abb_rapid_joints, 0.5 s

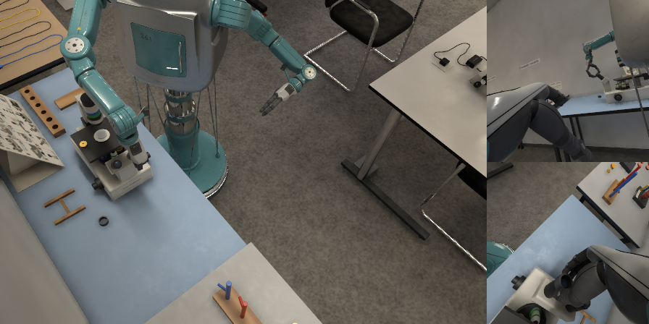R joints 82 -7 -94 51 82 -79 8, 473 37 240, -34 -45 -83, 53 64 -56, 31, tips 16 23 125, 21 69 126, 4 70 125. L joints -46 4 59 82 123 -94 -88, 45 399 150, 46 -58 -67, -83 -1 -55, 96, tips 15 12 123, 21 -106 124, 4 -106 125. Torso joints 422. Base. Camera 1173 556 1471, -54 -11 -84, -28 96 6
T_ROB_R: MoveAbsJ [82.2,-7.4,-93.7,50.6,81.5,-78.7,7.9], vmax, fine, tool0;
T_ROB_R: g_MoveTo 31.5;
T_ROB_R: Set_thumb [15.7,23.4,124.6];
T_ROB_R: Set_index [21.2,69.4,125.7];
T_ROB_R: Set_middle [4.0,70.4,125.0];
T_ROB_L: MoveAbsJ [-46.2,4.0,59.1,81.8,123.3,-93.9,-87.7], vmax, fine, tool0;
T_ROB_L: g_MoveTo 96.0;
T_ROB_L: Set_thumb [15.2,12.0,123.1];
T_ROB_L: Set_index [21.2,-105.7,124.2];
T_ROB_L: Set_middle [4.1,-106.2,125.3];
Set_torso [422.2];
Set_base [0.0,0.0,0.0];

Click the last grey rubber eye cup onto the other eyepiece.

T_ROB_R: MoveAbsJ [82.2,-7.4,-93.7,50.7,81.5,-78.6,7.9], vmax, fine, tool0;
T_ROB_R: g_MoveTo 47.6;
T_ROB_R: Set_thumb [14.6,15.5,124.6];
T_ROB_R: Set_index [21.2,77.8,125.8];
T_ROB_R: Set_middle [4.0,78.4,125.0];
Set_base [0.1,0.1,0.0];
